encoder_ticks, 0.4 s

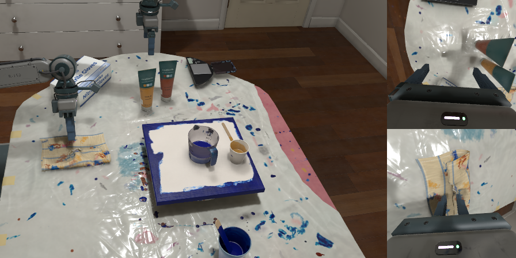R joints -3 2 100 -23 -96 -2, 431 -343 803, 0 -43 -91, 0 -91 43, 23. L joints 48 -22 42 -14 -92 16, 713 -14 922, 0 0 -100, 0 -100 0, 110. Torso joints 884. Camera 533 -1240 1648, 23 70 -68, 97 -22 10
2012,2072,3181,1784,960,2023,23,2590,1803,2526,1885,1005,2228,110,884

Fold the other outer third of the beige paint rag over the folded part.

2015,2140,3233,2089,901,2062,26,2590,1803,2526,1884,1005,2228,110,884
